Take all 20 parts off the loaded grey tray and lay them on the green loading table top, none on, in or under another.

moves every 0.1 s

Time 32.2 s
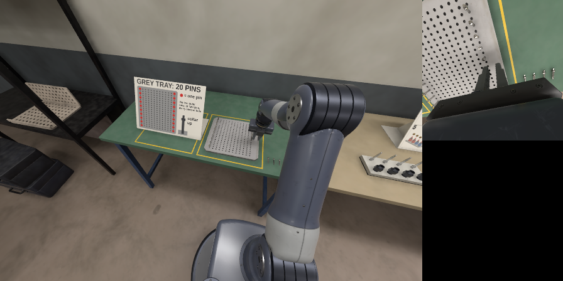C549 R560649382504598517597500476016e551542304

R490505519518500496500
R494506511515500496500
R497504504510500498500
R499502501506500499500
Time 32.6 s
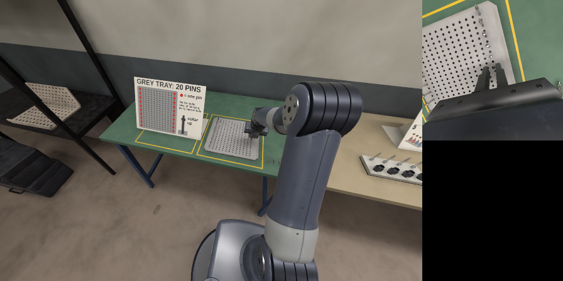C549 R558652386509593535597500476016e548540303

hold
hold
hold
R501507497
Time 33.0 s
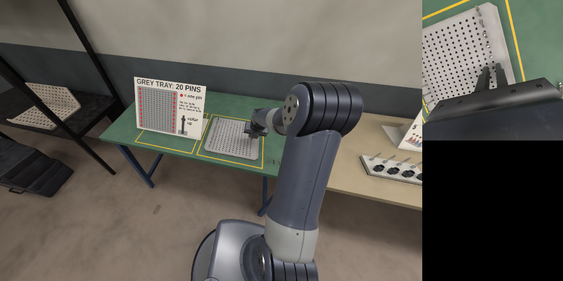C549 R558652386509593536597500476016e548540303

R501514496
R500513498
R500508500
R501505499
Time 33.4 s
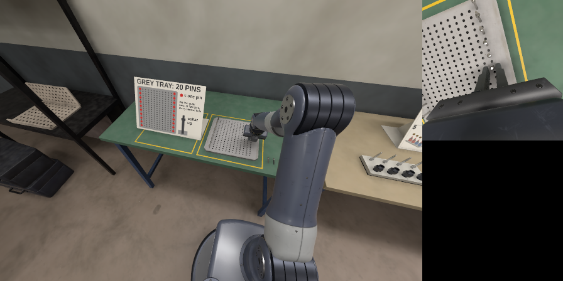C549 R558657386509593536597500476016e548542305

R501501499
hold
R500499499500499500491
hold
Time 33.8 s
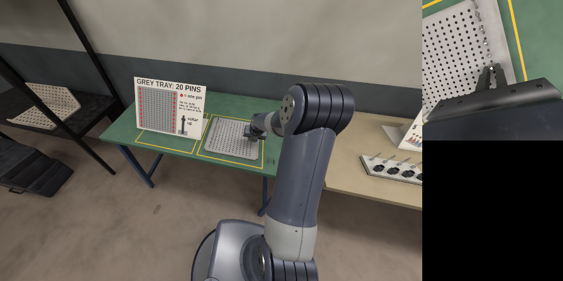C549 R558658386509593536597500477010e548543306

hold
R500499499500500500497
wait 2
R501498500
R501494500
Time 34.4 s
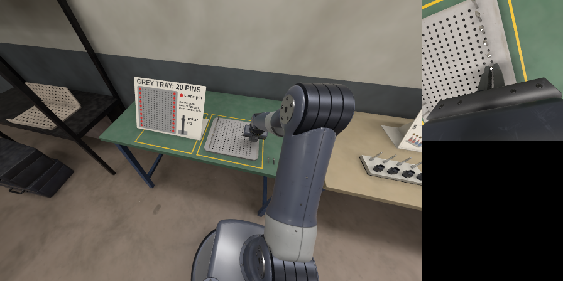C549 R558657386509593536597500477008e548542306

R501489499
R501483499
R501480499
R500486499
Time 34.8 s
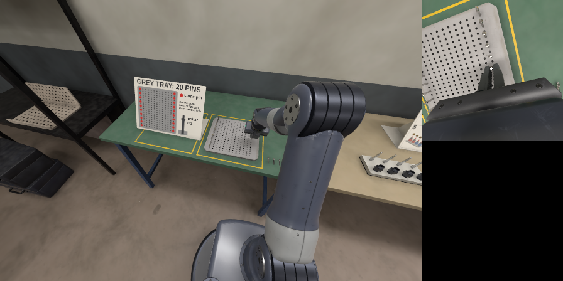C549 R558650386509593536597500477008e548540302

hold
hold
hold
R509496494496501501500
R518493488491501502500
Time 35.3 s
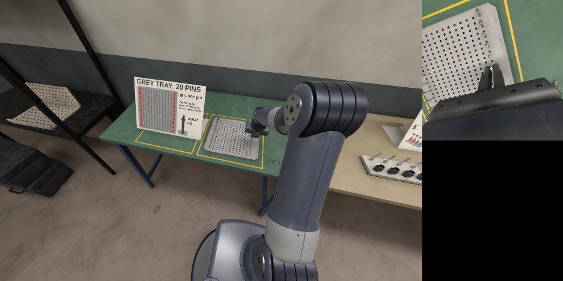C549 R559649385509594533597500476008e549539301

R528494482487500504500
R535496477484500505500
R541500473482500504500
R543503470482500504500
